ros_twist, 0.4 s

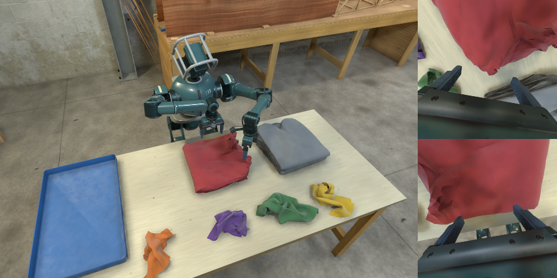R 340 7 937, 0 0 -100, 0 -100 0, 110. L 556 127 974, 2 -1 -100, -80 60 -2, 110. Base. Camera 1342 -356 1938, -67 23 -70, 33 95 0

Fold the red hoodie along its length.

right_twist: {linear: {x: 0.000, y: 0.000, z: 0.000}, angular: {x: 0.00, y: 0.00, z: 0.00}}
right_gripper: {position: 0.110}
left_twist: {linear: {x: 0.019, y: -0.079, z: -0.021}, angular: {x: 0.00, y: 0.02, z: -0.64}}
left_gripper: {position: 0.110}
cmd_vel: {linear: {x: 0.000, y: 0.000}, angular: {z: 0.000}}
